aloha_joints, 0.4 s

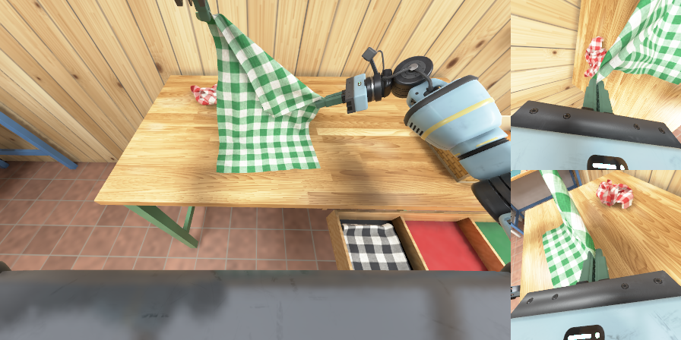R joints 96 40 -53 69 -67 64 -58, 675 -200 934, 27 82 -50, 95 -32 0, 2. L joints 143 20 -85 76 -104 87 -35, 668 105 1149, 61 1 -79, -79 0 -61, 2. Torso joints 356. Base. Head 0 55. Camera 202 0 1246, 57 0 -82, 0 -100 0
[2.496, 0.355, -1.478, 1.329, -1.820, 1.514, -0.605, 0.02, 1.671, 0.704, -0.922, 1.204, -1.161, 1.125, -1.019, 0.02, 0.356, 0.000, 0.000, 0.000, 0.001, 0.960]

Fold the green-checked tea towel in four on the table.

[2.495, 0.355, -1.478, 1.328, -1.820, 1.514, -0.605, 0.00, 1.670, 0.704, -0.923, 1.205, -1.161, 1.124, -1.017, 0.02, 0.356, 0.000, 0.000, 0.000, 0.001, 0.960]
